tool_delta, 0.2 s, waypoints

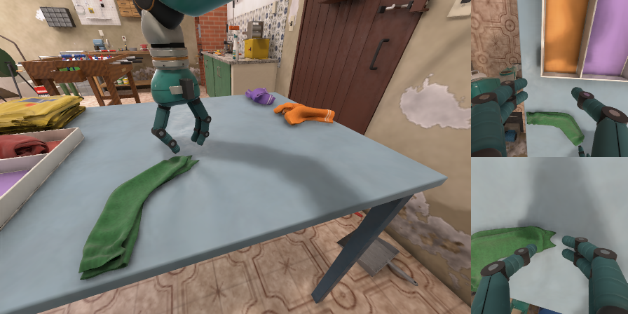R -109 184 329, 0 100 0, 68 0 73, 39, tips 0 -29 145, 12 27 147, -12 27 147. L -345 117 107, 0 100 0, -30 1 95, 69, tips 0 44 145, 12 -43 147, -12 -43 147. Base. Head -17 34. Camera 235, 0 57 82, 100 0 0

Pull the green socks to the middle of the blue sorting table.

R496496516505500500506t500497500i500503500m500503500 L499499500500500500499t500500500i500500500m500499500 B500500500 E500499
